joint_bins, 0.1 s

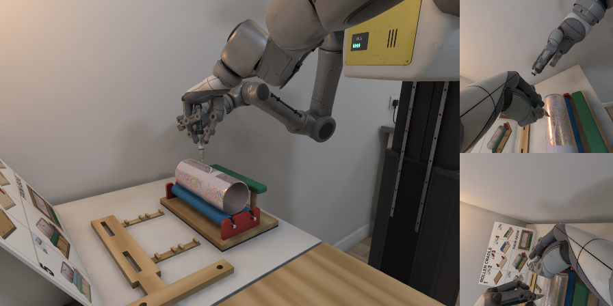R joints -8 16 -14 131 24 -50 107, 545 -163 210, 47 88 -5, 73 -42 -53, 4, tips 17 40 134, 26 60 135, 7 60 136, -11 46 60. L joints 73 37 -93 124 25 -64 72, 522 -56 189, 11 4 -99, -69 73 -4, 2, tips 17 -41 133, 26 -58 135, 6 -59 136, -11 -47 60. Torso joints 823. Base. Camera 633 617 351, -25 -93 -28, -97 26 1

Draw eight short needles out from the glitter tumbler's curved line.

128 128 128 128 128 128 128 0 128 128 128 128 128 128 128 128 128 128 128 128 127 127 127 130 123 123 129 0 128 128 128 128 128 128 128 128 128 128 128 128 128 128 128 128
